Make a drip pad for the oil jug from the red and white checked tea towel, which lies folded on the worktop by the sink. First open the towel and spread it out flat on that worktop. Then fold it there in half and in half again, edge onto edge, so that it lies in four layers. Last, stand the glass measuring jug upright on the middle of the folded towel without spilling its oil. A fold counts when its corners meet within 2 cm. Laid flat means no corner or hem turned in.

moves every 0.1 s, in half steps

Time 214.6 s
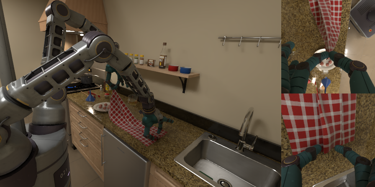C518 R540653491528592526567462563044t500462732i537665706m500535734r463664707e458500407 L447589573503600503430505429000t500517732i537376732m500492735r463376732e374458494

R472498470
R464498460
R464498460
R467498461500500500500
R465498464t500499501
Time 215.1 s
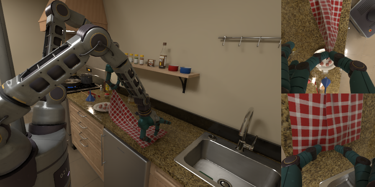C518 R533653484529592527567460563043t500463731i537665706m500535734r463664707e454494403 L447589573503600503430505429000t500517732i537376732m500492735r463376732e374458494

R465498462
R465498462t500498501
R465498462
R465498462t500497501
R469498462
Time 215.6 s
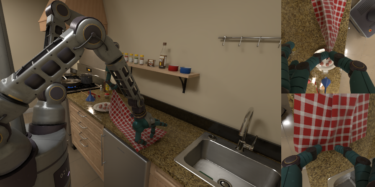C518 R524653475529592527567460563043t500464732i537665706m500535734r463664707e449488400 L447589573503600503430504429000t500517732i537376732m500492735r463376732e374458494

R473498467
R475498473t500497501
R479498478
R486500486t500496500
hold
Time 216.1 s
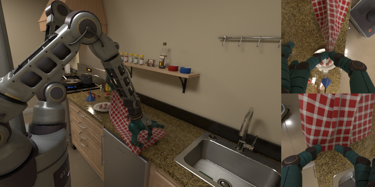C518 R519653468529592527567461563043t500463732i537665706m500535734r463664707e447484398 L447589573503600503430505429000t500517732i537376732m500492735r463376732e374458494

hold
hold
R499498498
Rt500497501
hold
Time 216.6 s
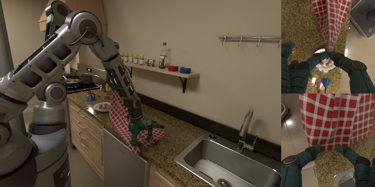C518 R519653468528592526567461563044t500462731i537665706m500535734r463664707e447484398 L447589573503600503430505429000t500517732i537376732m500492735r463376732e374458494

hold
Rt500497502
hold
hold
hold
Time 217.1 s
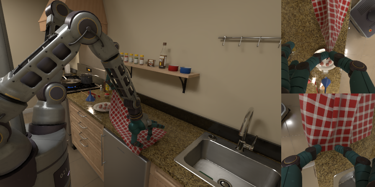C518 R519653468528592526567461563044t500462732i537665706m500535734r463664707e447484398 L447589573503600503430505429000t500517732i537376732m500492735r463376732e374458494

Rt500497501
hold
hold
R503472501
R509448507500500500500
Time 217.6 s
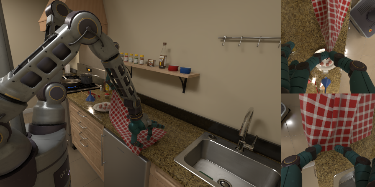C518 R519652468528592526567462563045t500461733i537664706m500535734r463664707e446484397 L447589573503600503430505429000t500517732i537376732m500492735r463376732e374458494

R527444526494500507500t500499500
R541466542486502514500t500502499
R554488553483504519500
R557498556483504519500
R554504553483504519500
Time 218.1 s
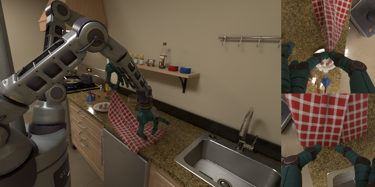C518 R529645478517597515572478565045t500462732i537665706m500535734r463664707e454492400 L447589573503600504430505429000t500517732i537376732m500492735r463376732e374458494

R548510549485504516500
R532526535491502510500
R518542521495500504500
R509546507500500500500
R505538502502500499500
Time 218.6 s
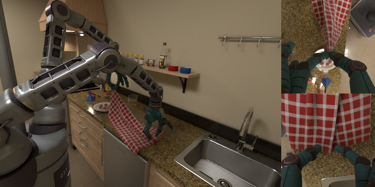C518 R536653486505600504575493566045t500462732i537665706m500535734r463664707e464512411 L447589573503600504430505429000t500517732i537376732m500492735r463376732e374458494

R502520499
hold
hold
hold
hold
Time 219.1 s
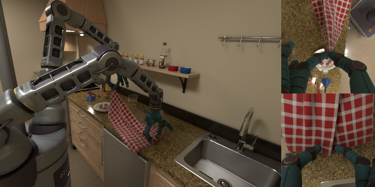C518 R537656486505600505575493566044t500462732i537665706m500535734r463664707e464514412 L447589573503600503430505429000t500517732i537376732m500492735r463376732e374458494

hold
hold
hold
hold
Rt500503500m500498500
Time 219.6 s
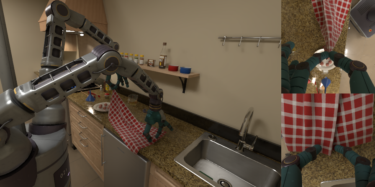C518 R537656486505600505575492566044t500462732i537665706m500535734r463664707e464514412 L447589573503600503430505429000t500517732i537376732m500492735r463376732e374458494

Rt500505500m500496500
hold
Rt500505500m500496500
Rt500505500m500496500
Rt500505500
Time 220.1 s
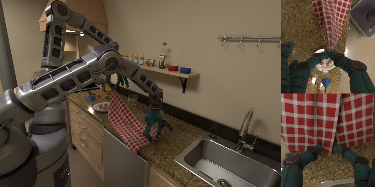C518 R537656486506600505575492566033t500468732i537665706m500530734r463664707e464514412 L447589573503600503430505429000t500517732i537376732m500492735r463376732e374458494

Rt500505500m500496500
Rt500504500m500496500
Rt500504500
Rt500504500m500496500
Rt500504500m500496500
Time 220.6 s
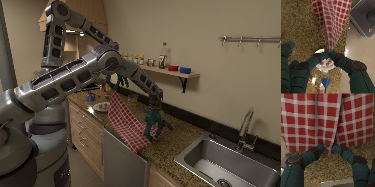C518 R537656486506600505575492566022t500474732i537665706m500525734r463664707e464514412 L447589573503600503430505429000t500517732i537376732m500492735r463376732e374458494

Rt500504500
Rt500504500m500496500
Rt500504500m500496500
Rt500504500
Rt500504500m500496500
